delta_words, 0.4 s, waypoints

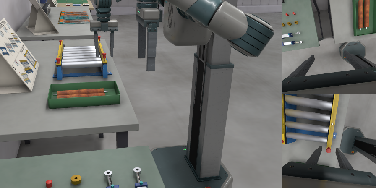R -174 421 1508, 0 100 1, 98 0 19, 60. L 20 287 963, 0 100 0, -19 0 98, 128. Base. Camera 544, 1 39 92, 100 -1 0

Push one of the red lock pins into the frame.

R near 2 tipaway 0 L right 0 tipaway 0 B500501500
